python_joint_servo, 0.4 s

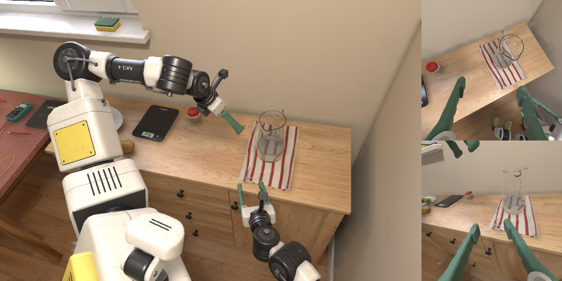R joints 107 12 -88 112 -20 -37 -96, 525 227 133, 36 85 -37, 92 -39 0, 59. L joints 20 130 38 122 -71 17 -20, 553 423 298, 42 8 -90, 18 -98 -1, 124. Torso joints 304. Camera 238 -212 1038, 23 60 -77, 87 -47 -11
right.servo_j([1.873, 0.203, -1.536, 1.949, -0.342, -0.645, -1.670])
right.gripper.move(0.059)
left.servo_j([0.348, 2.261, 0.671, 2.128, -1.231, 0.300, -0.354])
left.gripper.move(0.124)
torso.move(0.304)

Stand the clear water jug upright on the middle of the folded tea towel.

finish()
